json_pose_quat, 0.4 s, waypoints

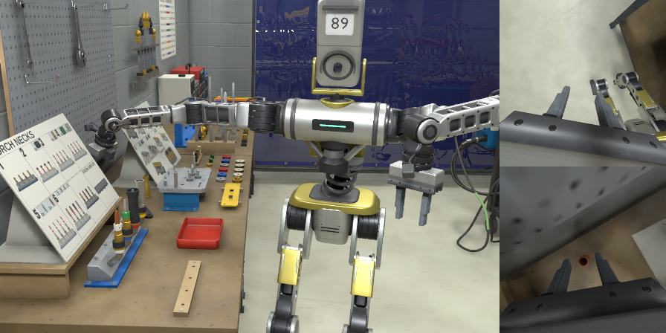R 100 -812 105, -2 -42 -91, -100 5 0, 45. L 375 223 182, 0 0 -100, -46 -89 0, 47. Base. Camera 1493 156 618, -92 -27 -29, -28 96 1
{"right": {"position": [0.100, -0.812, 0.105], "rotation": [0.158, 0.675, -0.705, 0.149], "gripper": 0.045}, "left": {"position": [0.375, 0.223, 0.182], "rotation": [0.001, 0.971, -0.238, 0.000], "gripper": 0.047}, "base": [0.000, 0.000, 0.000]}

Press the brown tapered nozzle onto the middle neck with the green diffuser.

{"right": {"position": [0.101, -0.812, 0.042], "rotation": [0.155, 0.675, -0.706, 0.150]}, "left": {"position": [0.375, 0.223, 0.183]}}
